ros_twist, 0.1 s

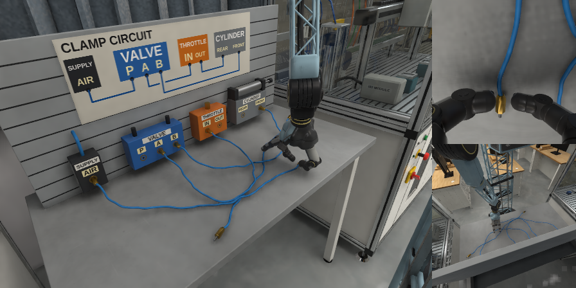R 309 -324 21, 5 -19 -98, 96 -25 10, 17, tips 0 -22 157, 30 123 158, 0 19 159, -30 123 158. Base. Camera 60 429 555, 54 -67 -51, -80 -59 -6

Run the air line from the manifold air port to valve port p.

twist: {linear: {x: -0.006, y: 0.007, z: -0.030}, angular: {x: 0.00, y: 0.00, z: 0.00}}
gripper: {position: 0.013}
thumb: {thumb_x: 0.000, thumb_y: -0.029, thumb_z: 0.032}
index: {index_x: 0.000, index_y: 0.057, index_z: -0.042}
middle: {middle_x: 0.000, middle_y: 0.072, middle_z: 0.045}
ring: {ring_x: 0.000, ring_y: 0.079, ring_z: -0.062}
cmd_vel: {linear: {x: 0.000, y: 0.000}, angular: {z: 0.00}}
